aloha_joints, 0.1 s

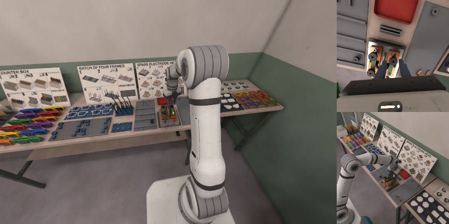R joints -1 26 97 1 58 163, 596 11 104, -1 1 -100, 31 -95 -1, 34. Torso joints 405. Base. Camera 4 136 616, 70 -12 -70, -17 -99 0
[-0.018, 0.446, 1.697, 0.009, 1.006, 2.843, 0.31, 0.405, 0.000, 0.000, 0.000]

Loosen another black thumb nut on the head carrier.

[-0.020, 0.459, 1.711, 0.002, 0.979, 2.875, 0.12, 0.405, 0.000, 0.000, 0.000]
